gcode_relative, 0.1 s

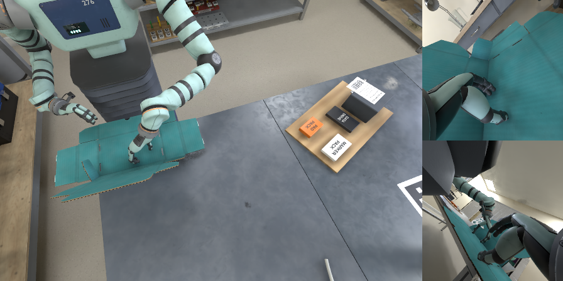R 291 -115 806, 53 57 -63, 42 47 78, 44, tips 12 11 105, 18 67 105, 3 68 105. L 472 36 775, 0 0 -100, -44 90 0, 48, tips 13 -10 105, 18 -70 106, 3 -70 105. Base. Camera 867 176 1483, -46 14 -88, 31 95 -2

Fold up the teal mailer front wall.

T1 G91 G1 X-2.3 Y6.7 Z-9.0 A0.2 B0.0 C-0.5 S44.5
T2 G91 G1 X0.0 Y0.0 Z0.0 A0.0 B0.0 C0.0 S48.4
